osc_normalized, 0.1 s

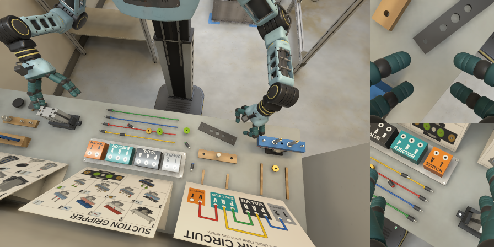R 447 -301 286, 58 34 -74, 50 -87 0, 112, tips 19 -66 131, 19 66 131, -19 66 131, -19 -66 131. L 391 401 128, 20 -27 -94, -81 -59 0, 39, tips 19 27 112, 19 -28 113, -19 -28 113, -19 28 112. Base. Camera 651 225 803, -33 -9 -94, -17 98 -4

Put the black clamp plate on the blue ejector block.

[0.000, 0.000, 0.000, 0.000, 0.000, 0.000, -1.00, 0.000, 0.000, 0.000, 0.000, 0.000, 0.000, 0.000, 0.000, 0.000, 0.000, 0.000, 0.000, 0.005, -0.082, -0.063, 0.062, 0.021, -0.184, 0.39, 0.000, 0.000, 0.000, 0.000, 0.000, 0.000, 0.000, 0.000, 0.000, 0.000, 0.000, 0.000, 0.000, 0.000, 0.000]
